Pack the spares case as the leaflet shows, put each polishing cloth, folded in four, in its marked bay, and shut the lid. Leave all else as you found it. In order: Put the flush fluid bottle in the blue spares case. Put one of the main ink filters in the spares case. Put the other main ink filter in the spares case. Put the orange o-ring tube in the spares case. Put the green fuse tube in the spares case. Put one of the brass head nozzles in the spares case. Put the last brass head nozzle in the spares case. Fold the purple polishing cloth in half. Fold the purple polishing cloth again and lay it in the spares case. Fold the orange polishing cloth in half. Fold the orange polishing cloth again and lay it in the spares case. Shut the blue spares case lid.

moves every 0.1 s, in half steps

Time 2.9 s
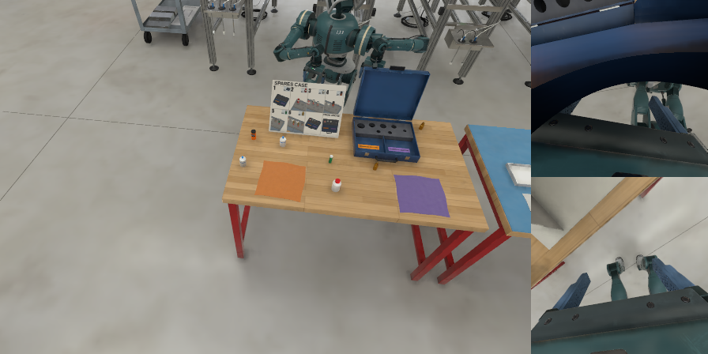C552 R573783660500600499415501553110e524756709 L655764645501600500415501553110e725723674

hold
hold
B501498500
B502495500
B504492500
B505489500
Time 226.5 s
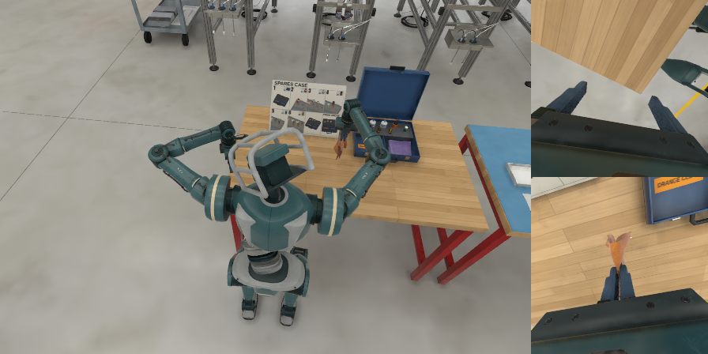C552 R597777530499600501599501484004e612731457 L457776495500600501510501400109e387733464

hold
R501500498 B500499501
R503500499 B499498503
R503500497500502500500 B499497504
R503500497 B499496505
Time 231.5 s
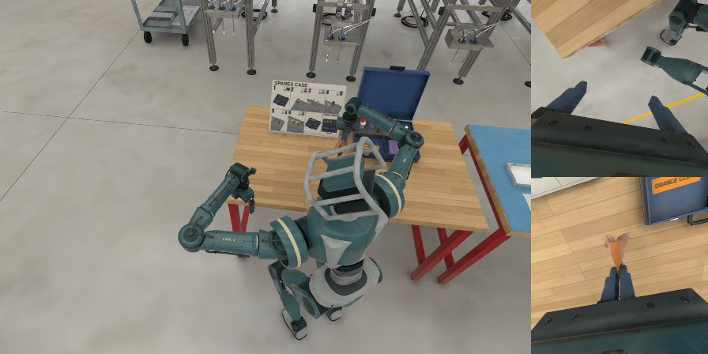C552 R598776530500600501599501484004e656733483 L473776436499600501566501425109e434733370

R507500492500506500500 B496489515
R507500492500506500500 B496490514
R507500492500506500500 B497491513
R507500492500504500500e509494493 B497492512
R506500494498504499500 B497492512
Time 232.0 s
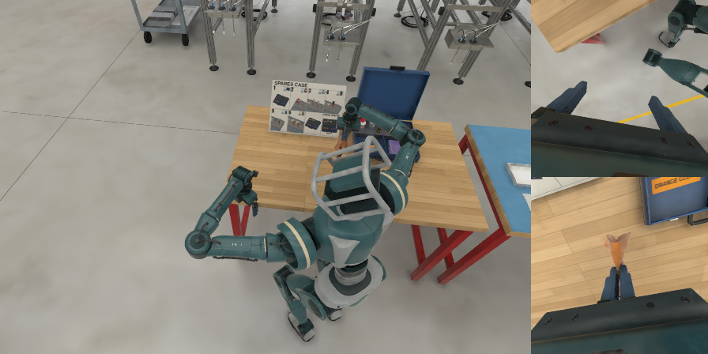C552 R598777530499600501599501484004e659733487 L475776432499600501570501428109e440733364

R506498494500504500500 B497492511
R506500496500504500500 B498493509
R504500495 B498494508
R504500495500502500500 B498496507
R503500497500502500500 B498496506
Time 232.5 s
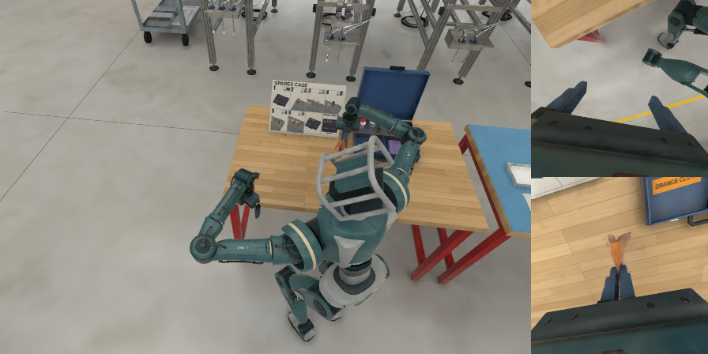C552 R598777531499600501599501484004e660733489 L477776430499600500572501431109e444733360

R503500497500502500500 B499497504
B499497503
R501500498500502500500 B499498503
hold
R494500500
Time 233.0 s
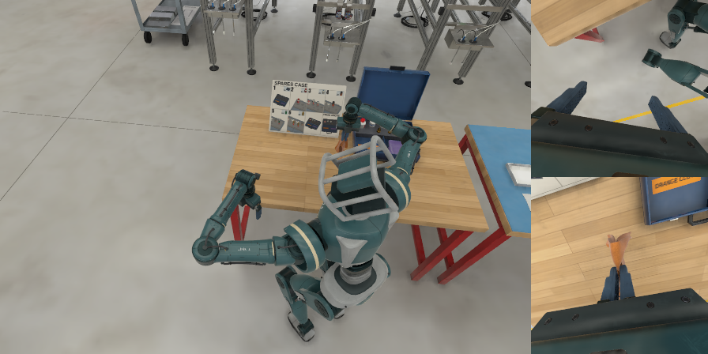C552 R598776530499600501599501484004e661733490 L478776428499600500573501432109e446733359

R489500500 B499500501
B498499503
R502500501 B497498504
R506500502500502500500 B497497506
R507500505500504500500 B496497508
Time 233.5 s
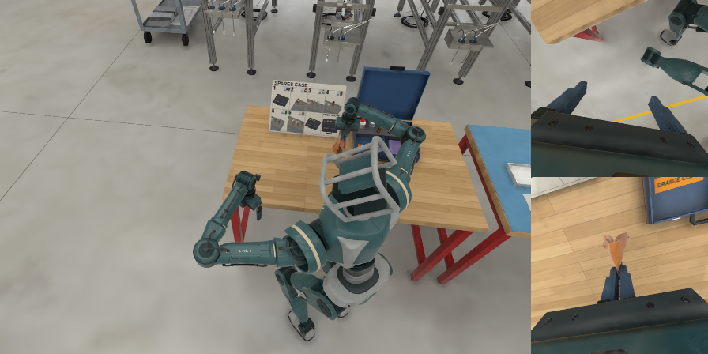C552 R597777530499600501599501484004e660733491 L479776427499600500574501432109e447733357

R505500504500504500500 B495496509
R508500503500504500500 B493496510
R509500503500506500500 B492495512
R509500503500506500500 B492494514
R509500503500506500500 B491494515
